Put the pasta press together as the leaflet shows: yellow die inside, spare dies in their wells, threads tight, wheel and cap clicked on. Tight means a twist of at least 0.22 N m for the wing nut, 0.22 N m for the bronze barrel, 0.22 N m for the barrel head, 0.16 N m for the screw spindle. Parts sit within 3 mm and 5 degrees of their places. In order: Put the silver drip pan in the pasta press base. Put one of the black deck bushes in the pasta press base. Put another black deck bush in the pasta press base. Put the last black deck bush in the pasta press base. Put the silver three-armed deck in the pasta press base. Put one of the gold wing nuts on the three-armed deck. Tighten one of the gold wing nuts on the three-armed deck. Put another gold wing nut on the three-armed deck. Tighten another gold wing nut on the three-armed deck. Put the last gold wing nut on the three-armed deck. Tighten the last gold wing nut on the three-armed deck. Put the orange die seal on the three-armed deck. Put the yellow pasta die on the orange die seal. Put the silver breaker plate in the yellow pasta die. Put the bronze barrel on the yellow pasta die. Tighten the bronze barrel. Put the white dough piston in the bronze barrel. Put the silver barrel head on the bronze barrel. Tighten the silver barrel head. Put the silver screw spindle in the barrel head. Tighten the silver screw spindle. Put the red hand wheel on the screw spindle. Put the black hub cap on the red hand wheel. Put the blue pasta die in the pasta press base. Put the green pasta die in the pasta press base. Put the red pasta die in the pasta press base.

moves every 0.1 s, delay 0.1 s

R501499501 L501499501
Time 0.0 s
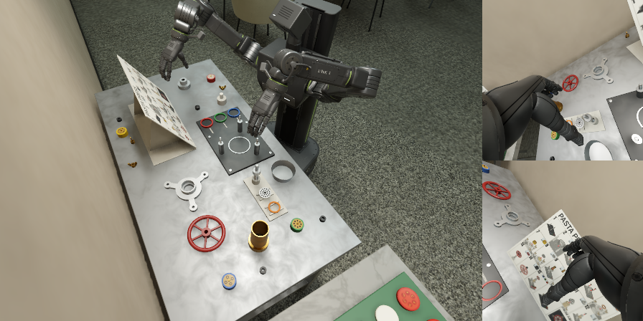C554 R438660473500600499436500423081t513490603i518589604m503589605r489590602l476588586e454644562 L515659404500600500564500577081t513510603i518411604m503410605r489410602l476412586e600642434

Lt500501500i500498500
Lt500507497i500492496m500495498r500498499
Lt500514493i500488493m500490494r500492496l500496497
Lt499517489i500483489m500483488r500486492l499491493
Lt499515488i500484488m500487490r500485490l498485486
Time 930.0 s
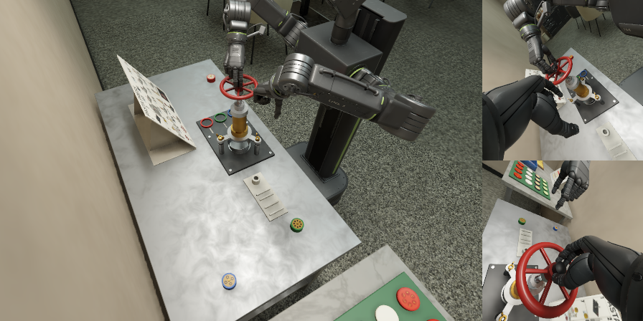C554 R498645439501600497488497401019t512523604i521554605m505554605r491536547l482535542e497608538 L520637398499600500551500414040t512497604i512425605m505463562r491466555l482467550e599618369

Rt500498500i500503500m500503500
Rt500494500i500506500m500507501r500500501l500499502
R501500501t500494500m500508501r500499503
Rt500496500m500509501r500497504l500498505
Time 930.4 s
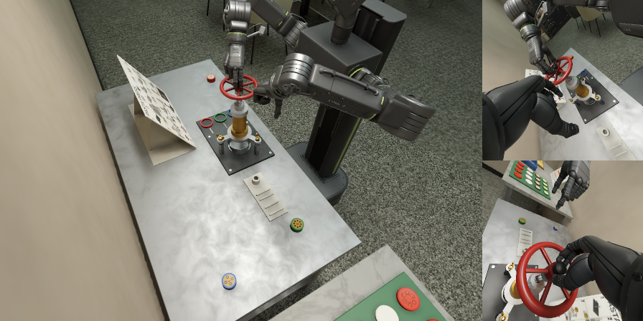C554 R498645439501600497489497401024t512520604i521557605m505556604r491536547l482535543e497608538 L520637398499600500551500414040t512497604i512425605m505463562r491466555l482467550e599618369

Rt500499500m500503500r500499505l500500503
R501497501i499501500m500499500l500500502
R501492500502500500500r500500503l501500501
R501487500504500500500r500499502l500500501
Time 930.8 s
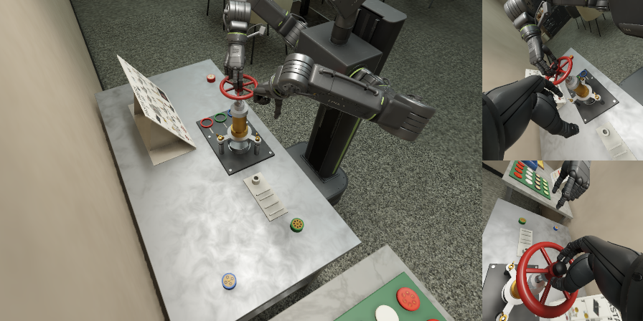C554 R498645439501600497489497401033t512517604i520561605m505563605r491534552l481534547e497608538 L520637398499600500551500414040t512497604i512425605m505463562r491466555l482467550e599618369

R501484499r500500502l500500501
R501485500l500500501
Rr500500501l500500501
hold
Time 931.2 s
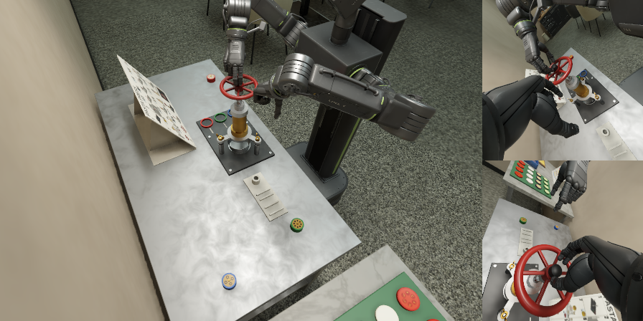C554 R498641439501600500489500401033t512517604i520561605m505562605r491534555l481533548e498606536 L520637398499600500551500414040t512497604i512425605m505463562r491466555l482467550e599618369

Rl501500501
Rl501499501
R501499501t500503500i500496500m500496500
Rt500504500m500495500
Ri500496500m500495500
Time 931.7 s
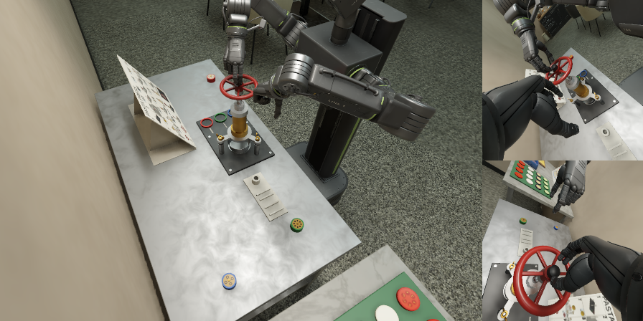C554 R498640439501600500489501401031t512517604i520561605m505561605r492533555l482533550e498606536 L520637398499600500551500414040t512497604i512425605m505463562r491466555l482467550e599618369

Rt500503501i500496500m500495500
Rt500503501i500496500m500495500
Rt500503500i500496500m500495500
Rt500505500i500495500m500495500
